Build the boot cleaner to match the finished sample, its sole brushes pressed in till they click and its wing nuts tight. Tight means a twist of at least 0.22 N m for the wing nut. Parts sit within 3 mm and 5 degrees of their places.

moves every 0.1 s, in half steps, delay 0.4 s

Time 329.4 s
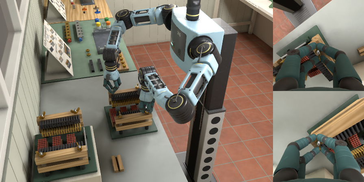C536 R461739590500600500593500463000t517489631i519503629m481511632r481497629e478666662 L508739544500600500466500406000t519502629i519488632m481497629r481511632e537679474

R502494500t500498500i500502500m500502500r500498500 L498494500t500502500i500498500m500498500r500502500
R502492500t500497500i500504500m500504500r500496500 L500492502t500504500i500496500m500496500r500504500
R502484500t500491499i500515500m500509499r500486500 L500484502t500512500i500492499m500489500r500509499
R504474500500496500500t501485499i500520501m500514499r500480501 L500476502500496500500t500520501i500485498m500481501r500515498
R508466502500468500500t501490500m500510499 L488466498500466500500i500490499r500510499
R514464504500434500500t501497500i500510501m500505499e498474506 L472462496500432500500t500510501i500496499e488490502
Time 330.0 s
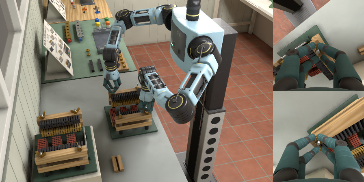C536 R461738589500600500592500462003t517486632i519504630m481514632r481495630e478666662 L507738544500600500465500406003t519504629i519485633m481494630r481513632e537679474

R524468508500404500500 L450466492500402500500r500501500
R532474510502386500500 L432474492500386500500i500501500
R540482512502378500500 L422482488502378500500
R546488514502376500500 L418488486500376500500
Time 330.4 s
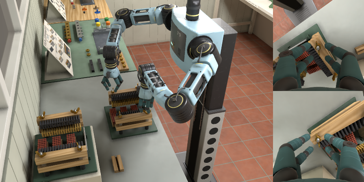C536 R461734589500600500596500471033t518473631i519522630m481526631r481477631e478665663 L506734544500600500474500403034t519523630i519474631m481478631r481525631e537678474

R550492514500374498500 L420492482500374502500
R554492514500374498500 L422496480500374502500
R556496514500374498500m500499500e504486514 L426500480500374502500e482508520
R558498514500376500500 L432504480500376502500
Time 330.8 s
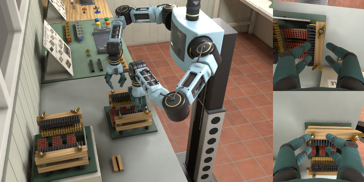C536 R466730591500600500594500535034t519474631i519525631m481526631r481475631e478661665 L495730542500600500539500408035t519525631i519474631m481475631r481526631e534677476

R558500514500376500500 L442508480500376502500
R558500512500376500500 L456510482500384502500
R558500512502374498500 L474508490500416502500
R556502512502374498500
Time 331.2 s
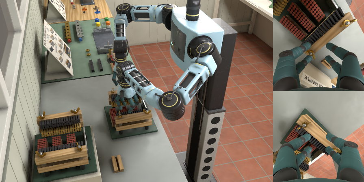C536 R475729594500600500546500589034t519474631i519525631m481526631r481475631e479659668 L481730539501600500591499458035t519525631i519474631m481475631r481526631e530680480

R554504512502374498500e500492502
R552506510500374500500e498486498 L502500500
R546508508500376500500
R538510506500382498500
